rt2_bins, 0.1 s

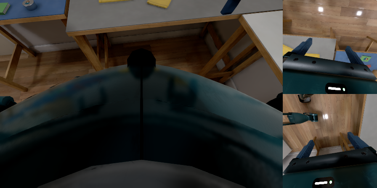R 382 -159 1015, 0 0 -100, 98 20 0, 110. L 470 271 1046, 0 0 -100, 0 100 0, 110. Base. Head 0 69. Camera 85 0 1157, 36 0 -93, 0 -100 0

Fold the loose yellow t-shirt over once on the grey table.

0 130 127 128 128 128 117 0 128 128 128 128 128 128 0 128 128 128 128 128
